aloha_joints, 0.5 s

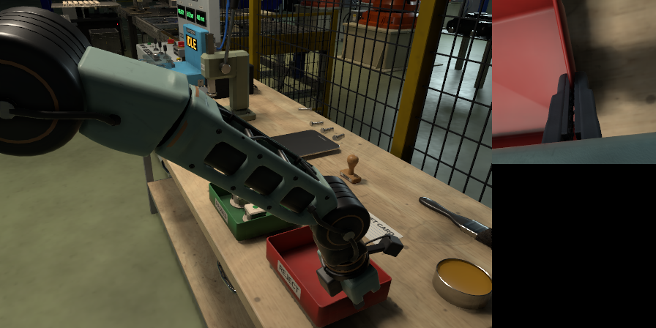R joints 17 68 8 60 -4 32 -12, 802 -160 27, 35 0 -94, 0 -100 0, 2. Torso joints 264. Camera 450 -480 528, 37 81 -46, 91 -41 0
[0.289, 1.194, 0.131, 1.047, -0.065, 0.562, -0.212, 0.03, 0.264]

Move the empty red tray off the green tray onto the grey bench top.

[0.291, 1.218, 0.133, 1.033, -0.064, 0.551, -0.217, 0.45, 0.264]
